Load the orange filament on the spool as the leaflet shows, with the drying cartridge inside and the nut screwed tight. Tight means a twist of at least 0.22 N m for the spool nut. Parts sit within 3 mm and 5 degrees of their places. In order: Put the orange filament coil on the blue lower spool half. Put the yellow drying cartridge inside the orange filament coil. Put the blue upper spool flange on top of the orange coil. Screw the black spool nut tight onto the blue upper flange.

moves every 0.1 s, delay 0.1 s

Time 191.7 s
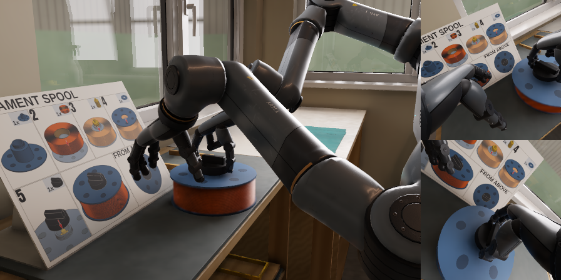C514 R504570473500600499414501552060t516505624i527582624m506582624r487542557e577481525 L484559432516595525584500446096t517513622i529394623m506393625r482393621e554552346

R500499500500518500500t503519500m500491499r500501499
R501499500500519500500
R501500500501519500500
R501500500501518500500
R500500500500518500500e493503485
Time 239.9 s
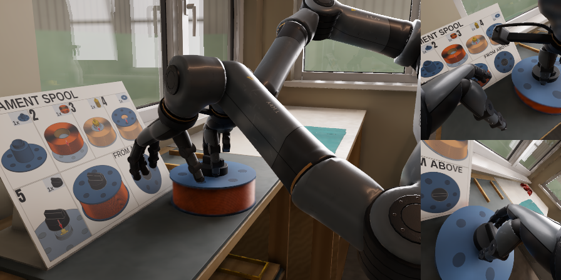C514 R504571473499600500494500600060t516504624i527580625m506580625r486543556e568487505 L484559432516595525584500446096t517513622i529394623m506393625r482393621e553552346

R501499499500511500500
R501499500500511500500
R501499500499509500500e498501494
R500499500500506500500
R500499500500504500500
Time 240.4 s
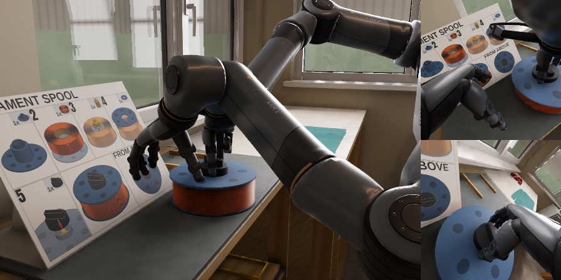C514 R504571473499600500511500599060t516504624i527580625m506580625r486543556e567489502 L484559432516595525584500446096t517513622i529394623m506393625r482393621e554552346

hold
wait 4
Rt504525498
hold
hold
hold
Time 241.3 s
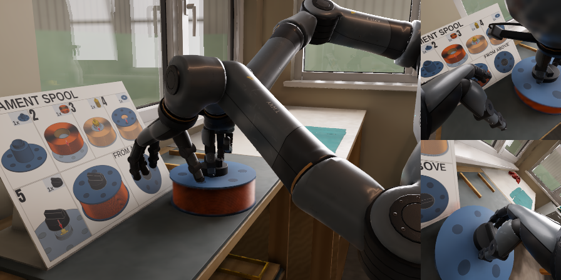C514 R504571473499600500512500599060t517504624i527580625m506580625r486543556e567489501 L484559432516595525584500446096t517513622i529394623m506393625r482393621e554552346

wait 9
Rt502525498
hold
hold
hold
hold
hold
hold
hold
Rt502523499i500489498m499490498
Rt501510500i500495499m500496499
Rt500499500i500501500m500501500
Rt500499500
Rt500499500i500501500m500501500
Rt500499500i500502500m500502500
Rt500497500i500504500m500504500
Rt500491500i501513500m500514500r500498504
